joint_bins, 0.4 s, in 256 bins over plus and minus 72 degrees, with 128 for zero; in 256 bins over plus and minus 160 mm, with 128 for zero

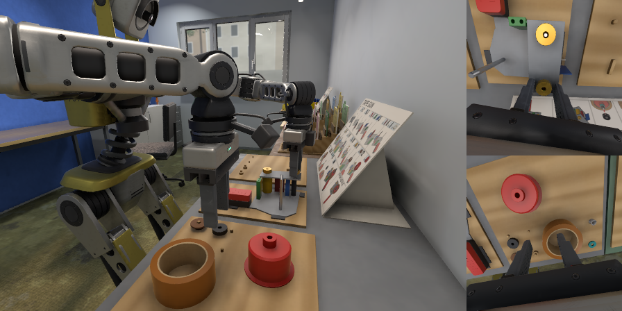R joints 95 61 -99 111 -89 85 -131, 410 -268 123, 0 0 -100, 1 -100 0, 44. L joints 80 16 -85 72 -99 89 45, 517 62 83, 0 0 -100, 18 98 0, 34. Torso joints 380. Base. Camera 542 -583 323, -29 91 -30, 95 30 -2

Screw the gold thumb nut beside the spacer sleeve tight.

128 128 128 128 128 128 128 103 126 128 132 128 125 130 214 78 128 128 128 128
